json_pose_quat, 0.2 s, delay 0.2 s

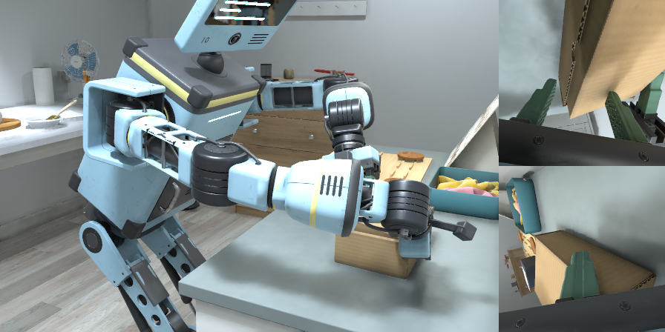R 693 -173 63, 6 82 -57, 17 -57 -80, 0. L 556 -150 93, 26 -48 -84, 94 -6 33, 64. Base. Camera 780 -1100 447, -42 87 -27, 90 44 1
{"right": {"position": [0.693, -0.173, 0.063], "rotation": [0.458, -0.885, -0.060, -0.065], "gripper": 0.000}, "left": {"position": [0.556, -0.150, 0.093], "rotation": [0.281, 0.725, 0.626, -0.061], "gripper": 0.064}, "base": [0.000, 0.000, 0.000]}

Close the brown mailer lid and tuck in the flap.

{"right": {"position": [0.694, -0.173, 0.063], "gripper": 0.004}, "left": {"position": [0.553, -0.150, 0.076], "rotation": [0.279, 0.726, 0.626, -0.062], "gripper": 0.063}}
